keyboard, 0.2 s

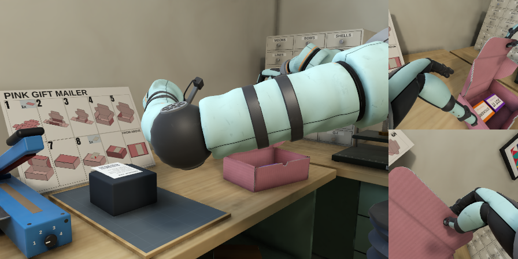R 206 68 1011, -26 85 45, -43 -53 73, 0, tips 14 34 103, 18 44 105, 6 44 105. L 48 143 866, 81 53 27, 32 -1 -95, 81, tips 13 11 103, 18 -88 105, 4 -90 105. Base. Camera 1118, 0 17 98, 100 -1 0

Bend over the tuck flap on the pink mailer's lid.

R> d4 f3 s6 i6 j4
